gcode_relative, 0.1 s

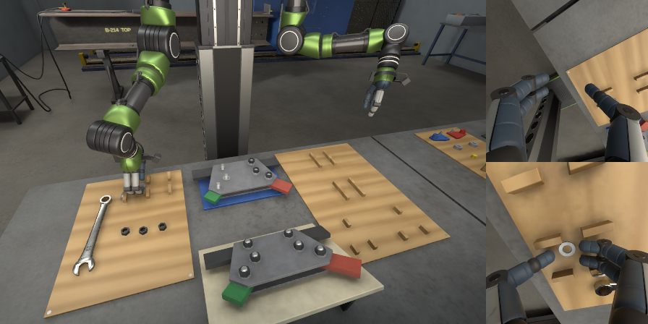R 384 -392 3, 1 -1 -100, 98 -18 1, 32, tips 0 -25 129, 12 24 130, -12 24 130. L 349 451 164, -1 0 -100, 83 -56 0, 55, tips 0 37 146, 12 -35 146, -12 -36 146. Base. Camera 969 -243 537, -74 24 -63, 28 96 4

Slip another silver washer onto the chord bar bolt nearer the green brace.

T1 G91 G1 X-0.3 Y0.3 Z-1.5 A0.5 B0.2 C0.5 S32.1
T2 G91 G1 X0.0 Y0.0 Z0.0 A0.0 B0.0 C0.0 S55.5
